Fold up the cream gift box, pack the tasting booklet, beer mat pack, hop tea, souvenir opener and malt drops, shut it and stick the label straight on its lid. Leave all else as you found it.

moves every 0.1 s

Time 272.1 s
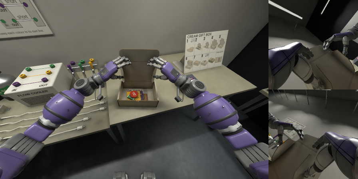C550 R526578351437542565455412514079t513500625i521593627m504596626r488599622e596586251 L488578352566542563455588488089t517506625i521402625m504402625r487401622e409586257 E500550

R508496495t503492498i500505499 L492497495t501497500
R520491487t503495498 L479491488e488499483
R523480485498501503500e514494482 L476479486498498497500t500497500
R516467490496504508500t502500500e512493488 L484467490495496493500
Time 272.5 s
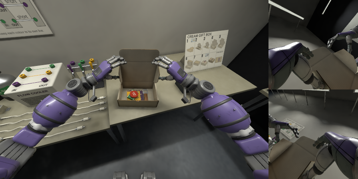C550 R533573347437542565457411515092t516492623i521598626m504598626r488599622e601584246 L481573348566542563456589487087t517504624i521402625m504402625r487401622e404584252 E500550

R504461500494505511500e510491499 L496461499493495489500e489490501
R493459509493505512500t501502501 L507459509493494488500t500499500
R482468521495505510500t500503501 L519468520495495491500t499500500
R473486532t499503501 L528485530497497496500t499502500
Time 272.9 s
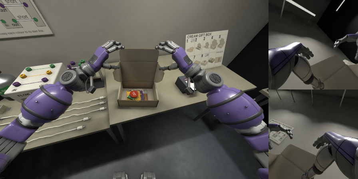C550 R530557350436538567473407526090t517493624i521598626m504598626r488599622e604579251 L484557351567538564472593475086t517502625i521402625m504402625r487401622e401578258 E500550

R473504538499501501500 L528504537499499498500
R481518539 L521518539t499501500
R489522524500500500500t499501500 L512523523
R495519502 L504519501
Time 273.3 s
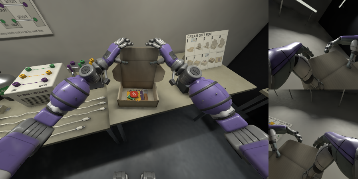C550 R522562364435538566474407527088t516495624i521598626m504598626r488599622e592583263 L493562365567537564473593474088t516505625i521402625m504402625r487401622e415583268 E500550

R499512477t499500500 L500512477
R499507458e517505467 L500506459
R499506453e518503463 L499507453
R498510455i500496501e512507462 L500511455i500504501
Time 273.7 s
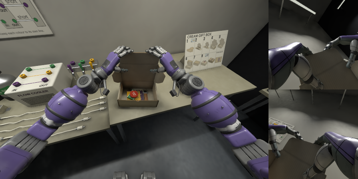C550 R521566350436538567474407527090t515495624i521601625m504598626r488599622e596586251 L492566351567537565474593474089t515504625i521398625m504402625r487401622e410586257 E500550

R499514461i500495501e503511462 L500514461i500505501
R499518464e497512462 L500518464i500506501
R499521469499499499500i500494501e496510465 L499521469499501502500
R500524475498499498500e498506471 L499524475498500503500i500506502
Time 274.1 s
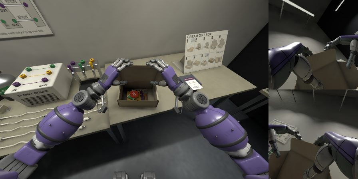C550 R521572334436538567474408528089t515495624i521600625m504598626r488599622e597590235 L492572335567538564473593474089t515504625i521400625m504402625r487401622e408591242 E500550

R500525482497500497500i501495501 L499525482497500504500
R501523489496500496500i501495501 L499523489496501504500i500505501
R501519493494499495500 L500519493494501505500
R500513495494500494500 L500514495494500506500
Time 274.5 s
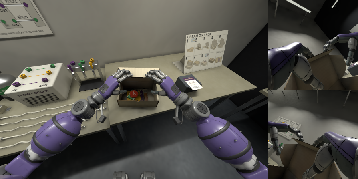C550 R521582328438546564468411533088t515495624i521597625m504599626r488599622e599589229 L492582329564546562467589468087t515504625i521403626m504401625r487401622e405590236 E500550

R501511498494500493500i500497501 L499512498494500507500
R502513502493500493500 L498513502493500507500
R502514507493500494500i499501500 L498514507493500507500i501501500
R502513510494500495500i499503499m500498499 L498513510494500506500i500497500r500502500
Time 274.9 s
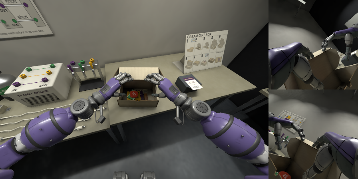C550 R522588329444558559460418542087t515495624i521595626m504599626r488601621e609579236 L491588329559558557459582460086t515504625i521406626m504401625r488399621e395578246 E500550

R502509508496500496500i500503499m500499500 L498509508496500504500
R501504504r500497501 L499504504r500504501
Ri500501500r499496501 Lr500504501
Rr499495501 L500501500r500504501
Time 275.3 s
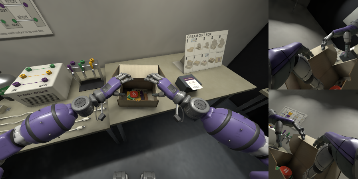C550 R523590331446561557457421544088t515495624i521598625m504598625r488601621e611575240 L491590331557561555456579457088t515504625i521402626m504402625r488399621e394574249 E500550

Lr500504501
R506497502499495499500 L495497502499505501500r500504501
R514492504498488498500r500496500 L486491505499512501500
R519488506498484498500 L481487508498516502500r499503500
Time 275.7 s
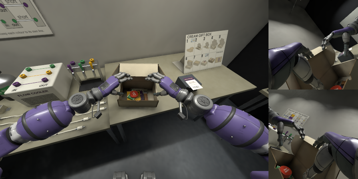C550 R525589331442563552453422541088t515495624i521598625m504598625r487598622e612573241 L488589332560562550452578461088t515504625i521402626m504402625r488402622e392573249 E500550

R522487507498483498500 L479487508498518503500
R523486506497486497500e507483512 L477486507498514503500
R523485506497492496500e511477510 L477485506497508504500
R523485505497496495500r499500500 L477485506496504505500
